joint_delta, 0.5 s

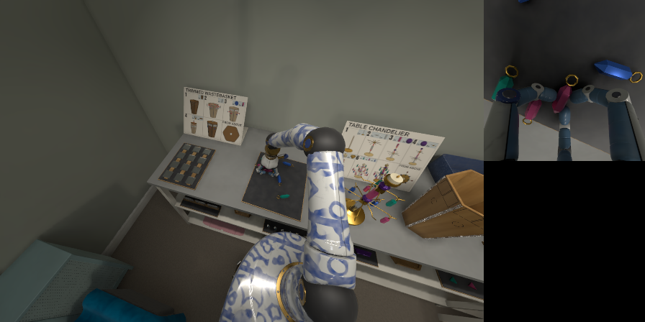R joints -13 58 17 83 -22 42 -147, 551 218 832, 0 0 -100, -100 -9 0, 22, tips 0 -21 132, 15 9 131, -16 10 131. Torso joints 589. Base. Head 20 52. Camera 11 177 1607, 58 21 -79, 34 -94 0

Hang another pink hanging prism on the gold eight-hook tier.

R458471425458467695567499t500501500i501500500m500498500 B500500500
